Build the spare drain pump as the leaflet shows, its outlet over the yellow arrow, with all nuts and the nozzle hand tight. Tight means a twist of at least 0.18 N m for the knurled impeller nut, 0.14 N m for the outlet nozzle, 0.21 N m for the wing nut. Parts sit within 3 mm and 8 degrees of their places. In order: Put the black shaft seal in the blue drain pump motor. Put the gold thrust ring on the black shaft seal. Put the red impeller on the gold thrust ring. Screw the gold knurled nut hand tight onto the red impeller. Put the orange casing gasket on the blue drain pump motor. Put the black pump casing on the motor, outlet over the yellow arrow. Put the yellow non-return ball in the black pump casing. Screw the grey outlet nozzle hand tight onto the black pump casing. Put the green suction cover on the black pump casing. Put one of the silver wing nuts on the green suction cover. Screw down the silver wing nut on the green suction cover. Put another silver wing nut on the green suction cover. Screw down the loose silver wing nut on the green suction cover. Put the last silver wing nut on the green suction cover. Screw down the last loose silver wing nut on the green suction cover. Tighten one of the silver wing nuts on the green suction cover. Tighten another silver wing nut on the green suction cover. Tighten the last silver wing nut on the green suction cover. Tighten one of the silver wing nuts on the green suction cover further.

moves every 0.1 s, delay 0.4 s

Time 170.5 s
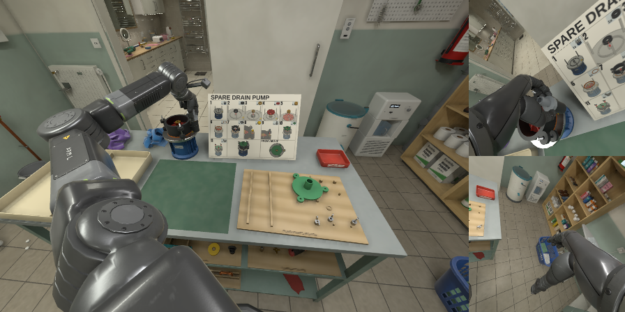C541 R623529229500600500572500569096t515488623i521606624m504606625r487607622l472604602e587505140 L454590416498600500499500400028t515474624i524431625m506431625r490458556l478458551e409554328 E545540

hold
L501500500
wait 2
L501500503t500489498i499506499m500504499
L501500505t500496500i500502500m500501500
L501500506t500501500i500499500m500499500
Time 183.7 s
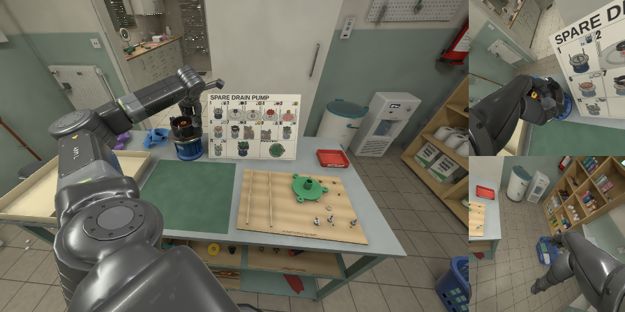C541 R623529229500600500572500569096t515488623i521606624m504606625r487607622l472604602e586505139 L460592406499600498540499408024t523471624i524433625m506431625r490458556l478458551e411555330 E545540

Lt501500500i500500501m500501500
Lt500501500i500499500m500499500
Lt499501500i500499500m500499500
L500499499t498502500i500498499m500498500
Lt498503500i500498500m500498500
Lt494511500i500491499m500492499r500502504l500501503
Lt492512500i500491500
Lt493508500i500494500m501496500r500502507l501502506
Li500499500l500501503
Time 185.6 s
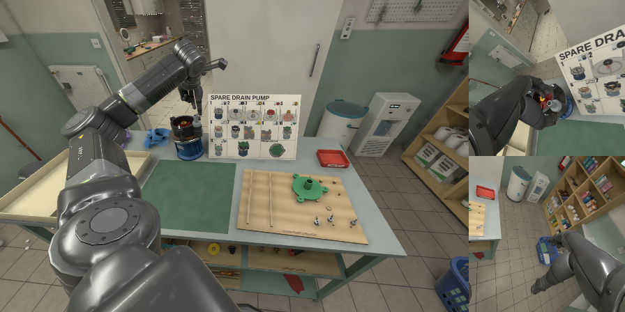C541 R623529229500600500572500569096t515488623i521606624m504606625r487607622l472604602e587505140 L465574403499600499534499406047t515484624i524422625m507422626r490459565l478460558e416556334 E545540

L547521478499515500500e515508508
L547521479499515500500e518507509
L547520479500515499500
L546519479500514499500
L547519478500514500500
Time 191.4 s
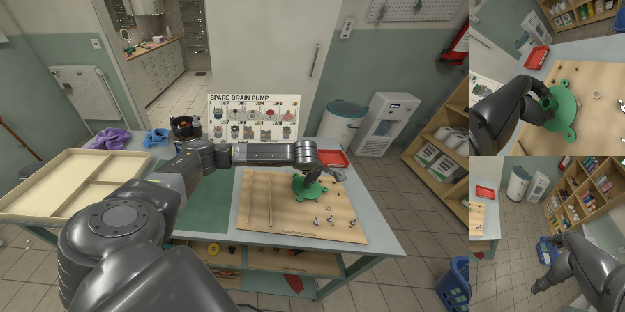C541 R623529229500600500572500569096t515488623i521606624m504606625r487607622l472604602e586505140 L569629352499600501428500430019t515471624i524437625m506436625r490460563l479461557e472585342 E545540

Li499508498r500499497l500499498
hold
L499490500
L498474500m499510496r499499499l500499499
L495457502t501480494i499509497m499511496r499499499
L490448504t502479493l500499499
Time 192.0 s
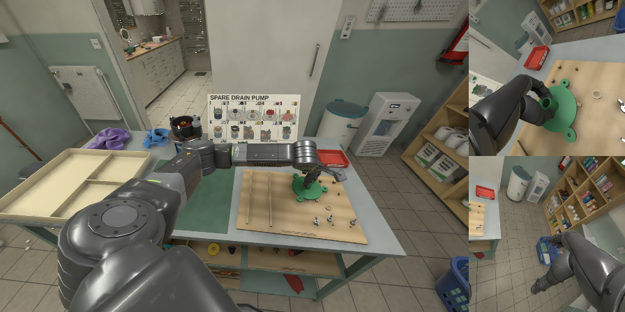C541 R623529229500600500572500569096t515488623i521606624m504606625r487607622l472604602e586505140 L569629352499600501428500430019t515471624i523437625m507437625r490459558l479460553e472585342 E545540

L483448507500499500500t502476492i498511497m500513495r500499499
L475453511499496500500t502474490i498512496m499514494e484475508
L467461516499494501500r500499499e476478507
L459469520500493501500
L454477523500493500500
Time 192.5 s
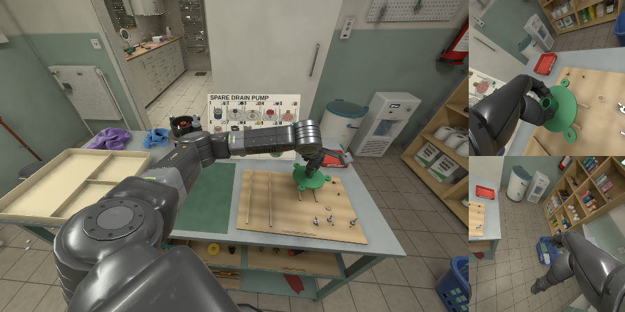C541 R623530229500600500572500569096t515488623i521606624m504606625r487607622l472604602e586505140 L565608353499600502429500430019t516471624i524437625m506437625r490458557l478459551e470577345 E545540

L451482524500493500500
L451485524500493500500
L451484524500493500500
L452484524500493500500
L452484523500493501500
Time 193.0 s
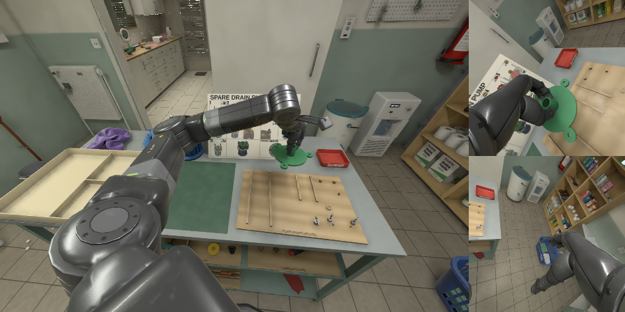C541 R623529229500600500572500569096t515488623i521606624m504606625r487607622l472604602e586505140 L546593363499600501437500422018t516470624i524437625m505437625r490457556l478458551e457569347 E545540

L452484522500493501500
L452484523499493500500
L453483524500493500500
L453483524500493500500
L454483524500493501500
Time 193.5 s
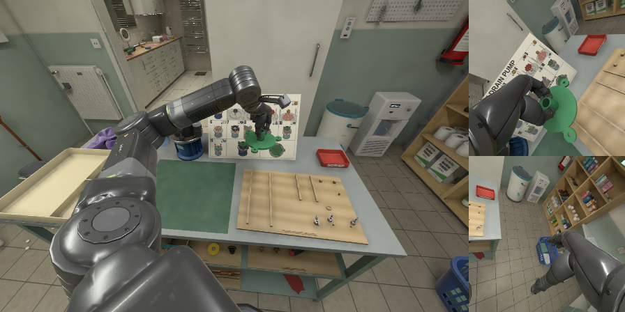C541 R623529229500600500572500569096t515488623i521606624m504606625r487607622l472604602e586505140 L520585376498600501448500415018t516470624i524437625m505437625r490457556l478458551e435564343 E545540

L454483525500493501500
L454485525500493500500
L453486524500493500500
L453486523500493500500
L453485522501493500500t501475491
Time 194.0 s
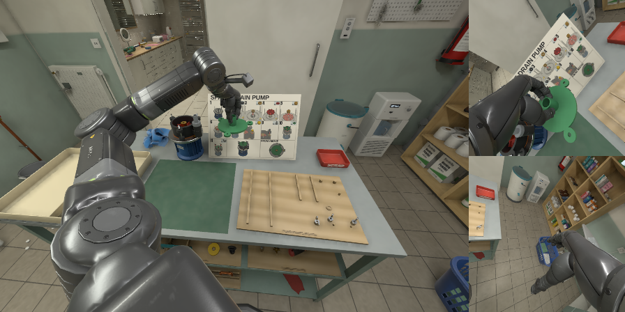C541 R623529229500600500572500569096t515488623i521606624m504606625r487607622l472604602e587505140 L495577389498600500459500409018t516470624i524437625m505437625r490457556l478458551e420558336 E545540

L452484523501493500500
L453483525500493501500
L455486525500493501500
L456492525500492501500m501515493
L461500521500493500500
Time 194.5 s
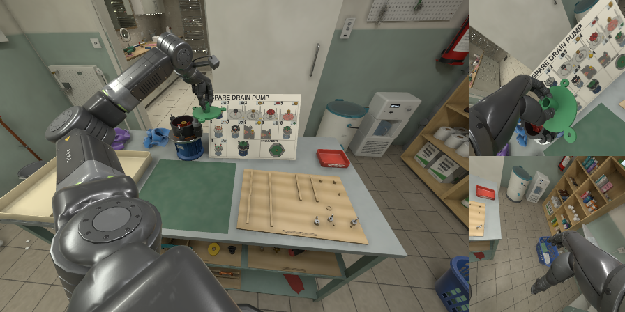C541 R623529229500600500572500569096t515488623i521606624m504606625r487607622l472604602e587505140 L469570402499600500471500404018t515470624i524437625m505437625r490457556l478458551e411554330 E545540

L472511513500496500500
L482519507501497501500
L490524503
L496525501
L499523500
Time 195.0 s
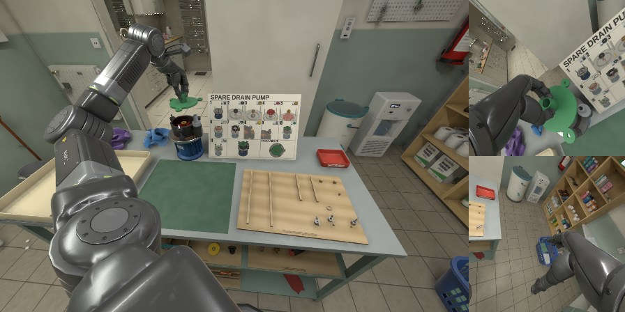C541 R623529229500600500572500569096t515488623i521606624m504606625r487607622l472604602e587505139 L446567415499600499483499401019t515470624i524437625m507437625r490457556l478458551e411553329 E545540

L500517500
hold
hold
hold
hold
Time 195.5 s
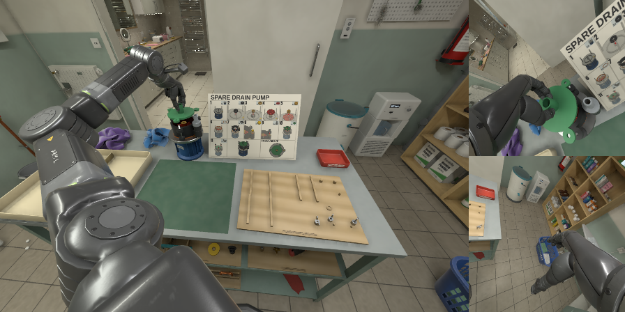C541 R624529229500600500572500569096t515488623i521606624m504606625r487607622l472604602e587505140 L441579416498600500485500401019t515471624i524437625m507437625r490457556l478458551e405551324 E545540

L502499500
L504499499
L504498499
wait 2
L502499500
L503501499501498501500
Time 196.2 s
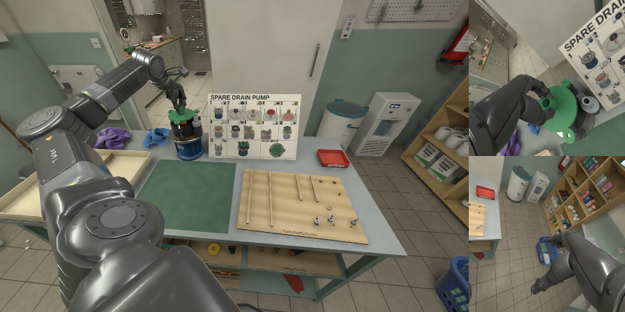C541 R623529229500600500572500569096t515488623i521606624m504606625r487607622l472604602e587505140 L442581416498600500485500401019t515471624i524437625m507437625r490457556l478458551e405551324 E545540

L504503497502497502500
hold
hold
L501499500500499500500
L502499500
hold
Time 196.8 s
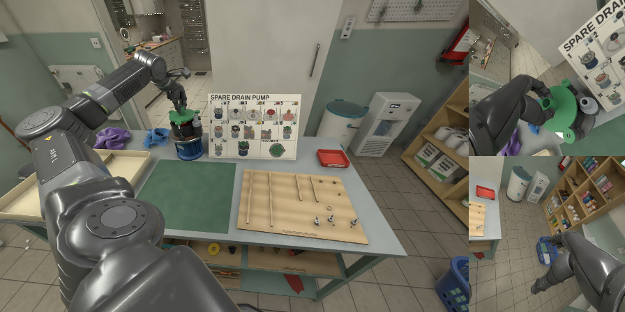C541 R623529229500600500572500569096t515488623i521606624m504606625r487607622l472604602e587505140 L443581416497600501487501401019t515471624i524437625m507437625r490457556l478458551e404550323 E545540

hold
Lt503474491
hold
hold
L500500500500500501500
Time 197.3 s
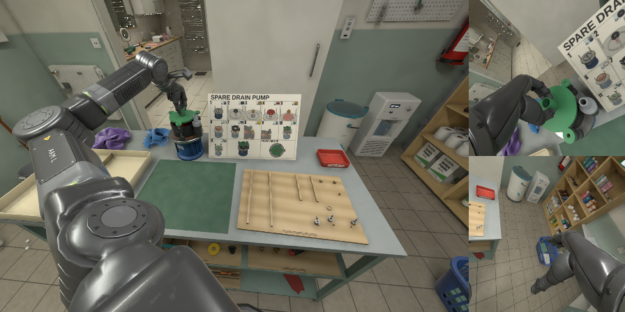C541 R623529229500600500572500569096t515488623i521606624m504606625r487607622l472604602e587505140 L443582416497600502489501401019t515471624i524437625m507437625r490457556l478458551e404550323 E545540

L499502500
L499503500
L500503500
L502504499
L502504499
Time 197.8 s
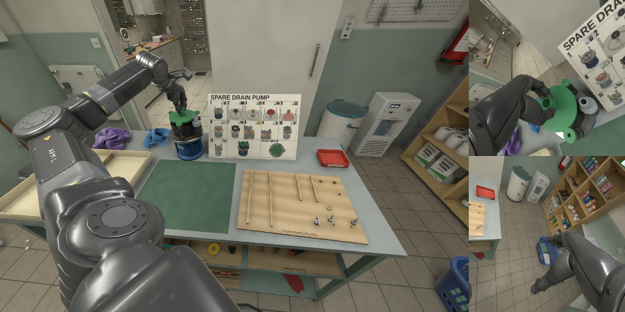C541 R623529229500600500572500569096t515488623i521606624m504606625r487607622l472604602e587505140 L442582416496600502489501401019t516471624i524437625m507437625r490457556l478458551e404550323 E545540

L502504500
L501504500
L502504500
L502504500
L502504500
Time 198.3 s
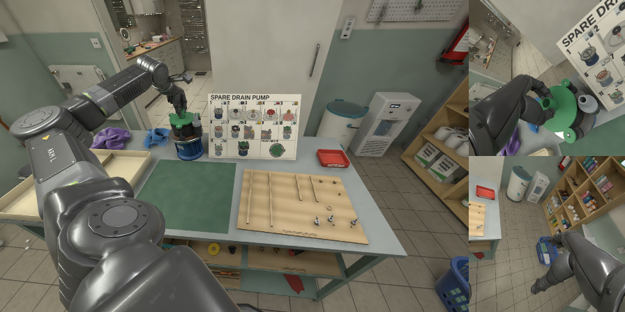C541 R623529229500600500572500569096t515488623i521606624m504606625r487607622l472604602e587505140 L442585416496600502489501401019t516471624i524437625m507437625r490457556l478458551e404550323 E545540

L501504500
L501503499t502474490i498512496m498516493
hold
L501503500t502475490m499515494
hold
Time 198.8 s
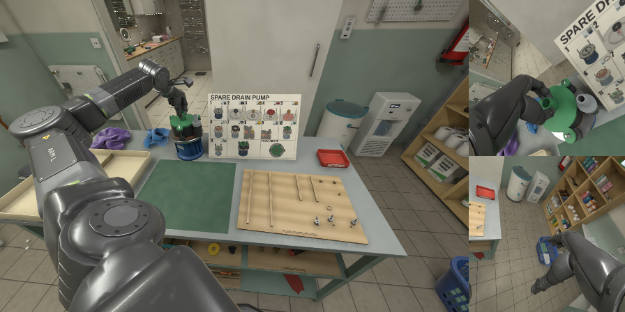C541 R623529229500600500572500569096t515488623i521606624m504606625r487607622l472604602e587505140 L442587416496600502489501401016t516469624i524439625m507438625r490457556l478458551e403550323 E545540

L501499501500500500500
L501500501
Lt500475490i498510497m500517493
hold
hold
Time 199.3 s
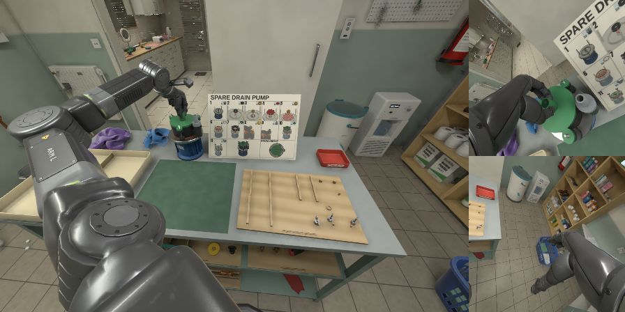C541 R623529229500600500572500569096t515488623i521606624m504606625r487607622l472604602e587505140 L442587416496600502489502401012t517467624i524441624m505438626r490457556l478458551e403550323 E545540

L500500500
Lt501476491m499516493
Lt500479492i498509496m499514493
L501499500500500500500t500481493i498507497m499514494
hold
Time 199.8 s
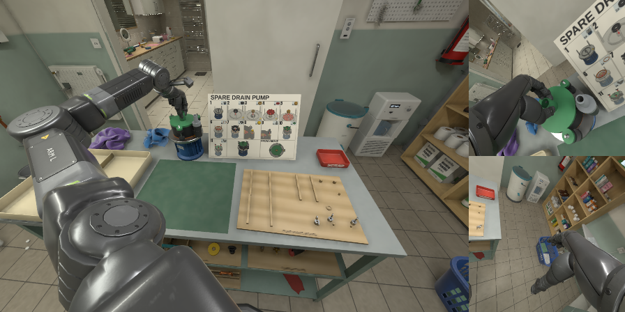C541 R623529229500600500572500569096t515488623i521606624m504606625r487607622l472604602e587505140 L442587416496600503489502401012t517467624i524441625m506438626r490457556l478458551e403550322 E545540

Li499508497m500513494
hold
Lt500483495i499507498m500511496
Lt500494498i499502499m500504498
Lt499500500i499500500m499500500
Lt500501500i499499500m500499500
Li499499500m500499500
L500500500t500501500i500498500m500498500
Lt499503499i500495500m500495499r500500501l500500501
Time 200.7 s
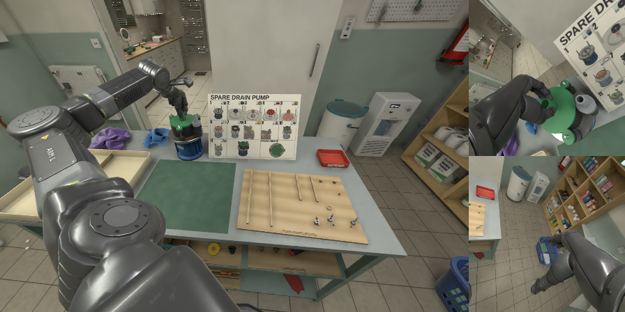C541 R623529229500600500572500569096t515488623i521606624m504606625r487607622l472604602e587505140 L442587416496600503488502401016t518469624i524440625m506437627r490457556l478458551e403549322 E545540

Lt497510499i500488500m500489498r500502504l500501501
Lt497512499i500486500r500501503l500502505
Lt498508500i500492500m501494499r500503507l501502506
Lt499502500m501499500r500501505l500501503
Lr500500504l500500502
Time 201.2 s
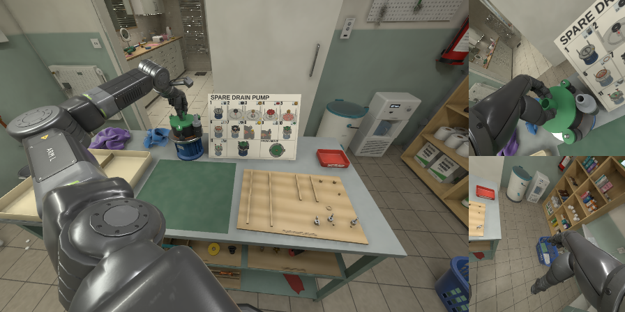C541 R623529229500600500572500569096t515488623i521606624m504606625r487607622l472604602e587505140 L442587416496600503489502401025t518473624i523435625m505432626r490457556l478459552e403549322 E545540

L502497500r500500502l500500502
L502484500499500501500r500500502
L503469498r500500502
L510459493l500500501
L519458487500501500500r500500501
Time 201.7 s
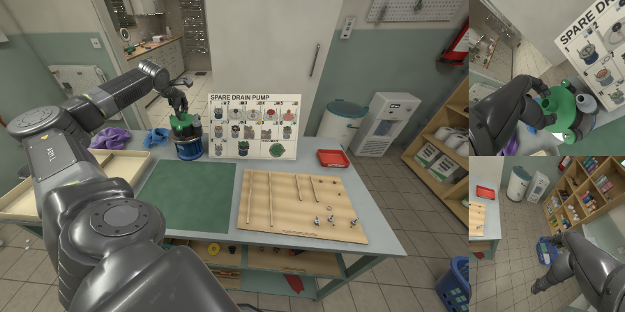C541 R623529229500600500572500569096t515488623i521606624m504606625r487607622l472604602e587505140 L442587416496600503489502401042t515482624i523424625m506425625r490459564l478461557e403549322 E545540

L531474478500503500500
L541494472500506500500
L544509470499506500500
L544516470499506500500
L544518471499506500500
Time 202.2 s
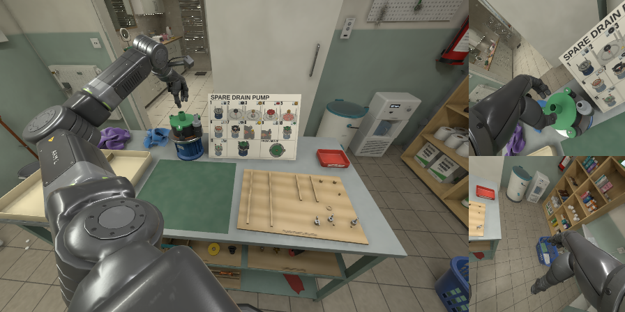C541 R624529229500600500572500569096t515488623i521606624m504606625r487607622l472604602e587505140 L448570412496600502487502401042t515481624i523424625m506425625r490460566l478461559e406551325 E545540

L543518471499505500500
L543517471499505499500
L542516472499505499500
L542517472499506500500
L542518471500506500500
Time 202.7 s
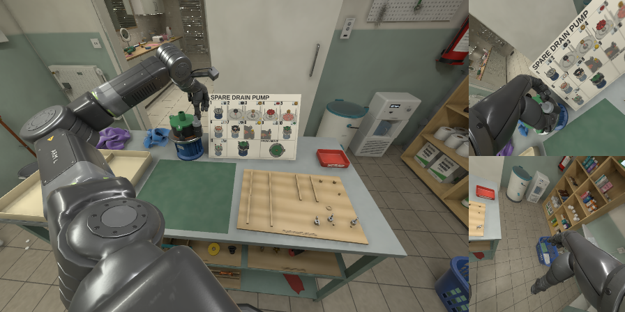C541 R623529229500600500572500569096t515488623i521606624m504606625r487607622l472604602e587505140 L470577396496600502477501403042t515481624i523424625m506425625r490460566l478461559e406551325 E545540

L544519469500505500500
L544519469499505500500
L545518470499506499500e526516517
L545518471499506499500e530516517
L544517472500505500500
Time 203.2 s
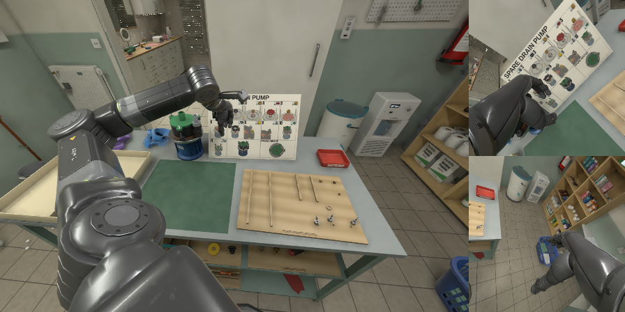C541 R623529229500600500572500569096t515488623i521606624m504606625r487607622l472604602e587505140 L492586380496600502467501406042t515481624i523424625m506425625r490460566l478461559e411555330 E545540

L543518471500505500500
L543517471500505500500
L544517471499506500500
L544517470499506500500
L542517470500505499500
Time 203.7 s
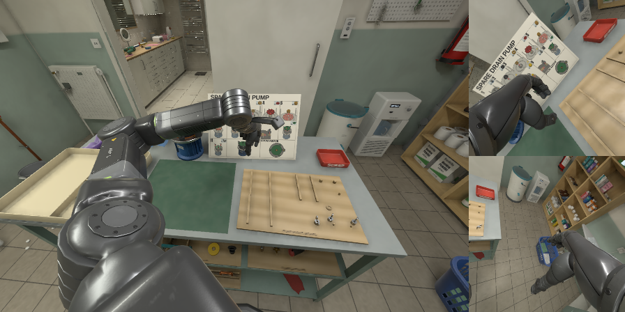C541 R623529229500600500572500569096t515488623i521606624m504606625r487607622l472604602e586505140 L516596363497600502458501409042t515481624i523424625m506425625r490460566l478461559e427565339 E545540

L542517470500505499500e541516503
L541518471500505500500e542514500
L541517472500505500500e542513498
L542518471499506499500e543515494
L542517472499506499500
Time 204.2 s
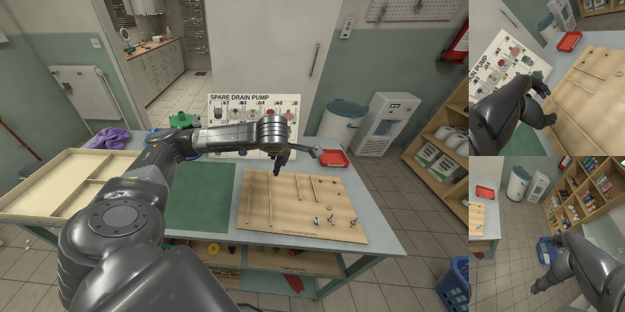C541 R623529229500600500572500569096t515488623i521606624m504606625r487607622l472604602e586505140 L539606347498600501449500414042t515481624i523424625m506425625r490460566l478461559e449576344 E545540

L542516472500505499500
L541517471500505500500
L539518471500505500500
L530514477500504499500
L521509484500503499500e519503492
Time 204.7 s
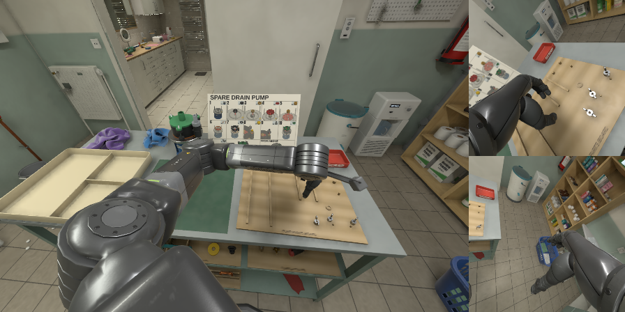C541 R623529229500600500572500569096t515488623i521606624m504606625r487607622l472604602e586505140 L561616332498600501441500419042t515481624i523424625m506425625r490460566l478461559e473584342 E545540

L511504492
hold
L499499500
hold
hold
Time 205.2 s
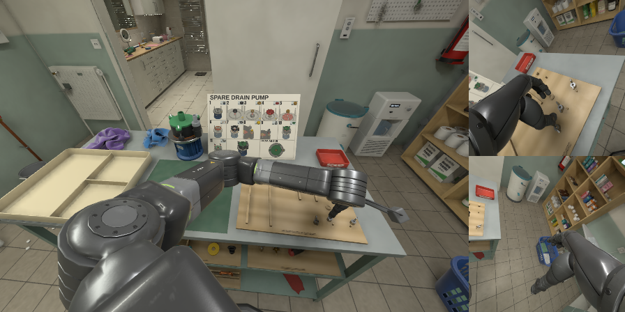C541 R623529229500600500572500569096t515488623i521606624m504606625r487607622l472604602e586505140 L578623319498600501435499424042t515481624i523424625m506425625r490460566l478461559e490589335 E545540

hold
L498500501
L497500501
L497500501
hold
hold
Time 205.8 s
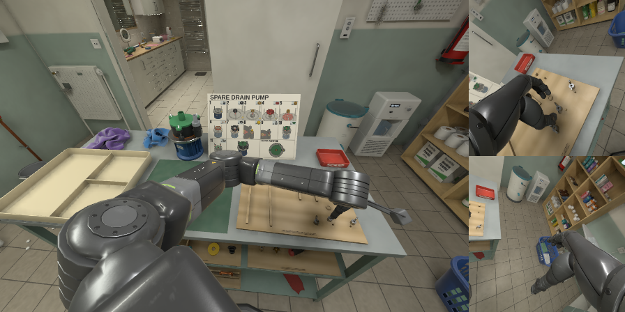C541 R623529229500600500572500569096t515488623i521606624m504606625r487607622l472604602e586505140 L578623319498600501435500424042t515481624i523424625m506425625r490460566l478461559e492589334 E545540

hold
Lt500501501i500498501m500501500
Lt500508502i499490502m499511494
Lt500519501i496480501m499528476
Lt500523500i494478499m499529463
Lt500522498i494481497m502518459
Lt500514497i495489497m502505473
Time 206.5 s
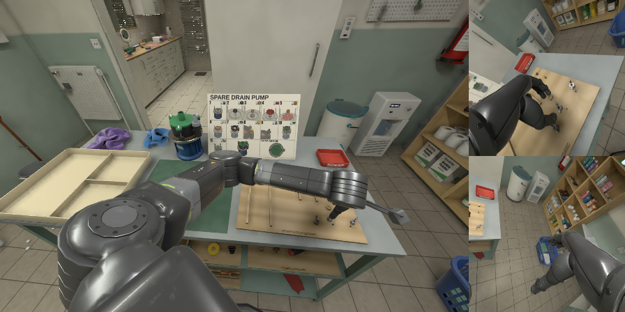C541 R623529229500600500572500569096t515488623i521606624m504606625r487607622l472604602e586505140 L578623319498600501435500424042t515482624i523424625m506425625r490460566l478461559e491589335 E545540

Lm500501490
Lm500500496
hold
hold
hold
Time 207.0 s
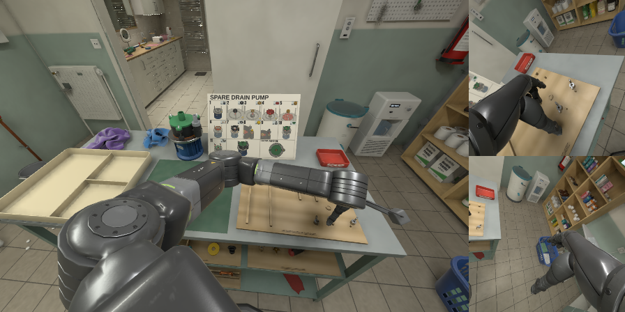C541 R623529229500600500572500569096t515488623i521606624m504606625r487607622l472604602e586505140 L578623319498600501435500424068t515509624i516396624m506456579r490460566l478461559e491589335 E545540

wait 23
Lt500492502i500502501
Lt500487502i500507502
Lt500484501i500511501
Lt500488500i500512501
Lt500490500i500511500
Lt500488500i500511500
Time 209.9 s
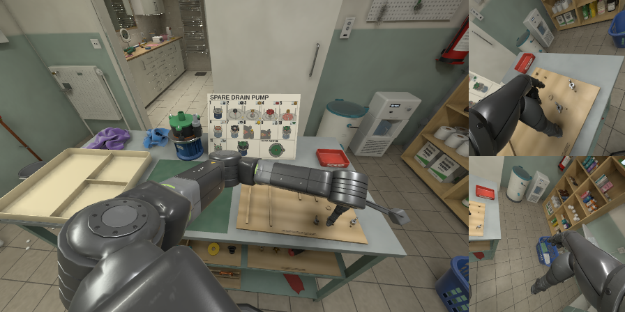C541 R623529229500600500572500569096t515488623i521606624m504606625r487607622l472604602e586505140 L578623319498600501435500424068t515509624i515396624m506456575r490460566l478461559e491589335 E545540

Lt500488500i500511500
Lt500495500i500511500
Lt500497500i500505500
Lt500498500i500505500
hold
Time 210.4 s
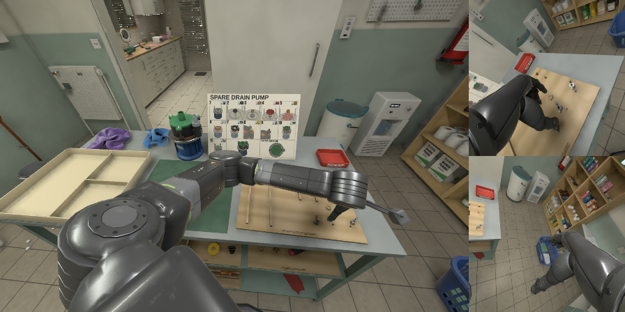C541 R623529229500600500572500569096t515488623i521606624m504606625r487607622l472604602e586505140 L578623319498600501435500424038t515488625i515415626m506456575r490460566l478461559e491589335 E545540

Li500504500
L499500500t501491498i501511498m500500498r500500498l501500499
L499508500t500499500i500501500m500500499r500501500l501500500
L499517499499498499500m500500501r500500501
L499519499m500500501r500500501l500500501
L499516500
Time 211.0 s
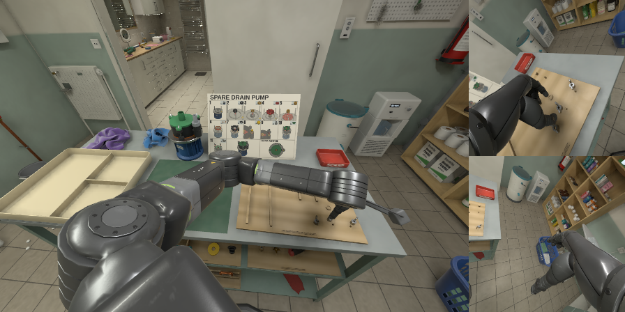C541 R623529229500600500572500569096t515488623i521606624m504606625r487607622l472604602e586505140 L578623319498600501435500424027t515482624i515425626m506456574r490460566l478461559e491589335 E545540

L499512501
L499509500
hold
hold
hold
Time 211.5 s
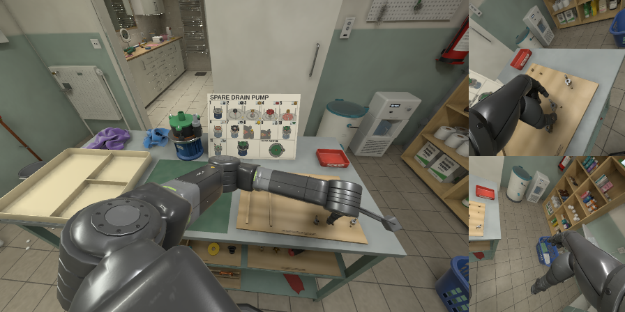C541 R623529229500600500572500569096t515488623i521606624m504606625r487607622l472604602e586505140 L578632319499600500436499423025t515481625i515426626m506456574r490460566l479461560e490593333 E545540

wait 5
Lt500494500i500505500
L500500501i500506500
Lt500494500i500506500
Lt500495500i500506500
L499499500t500499500i500503500
Lt500496499i500505499r500500499l500500499
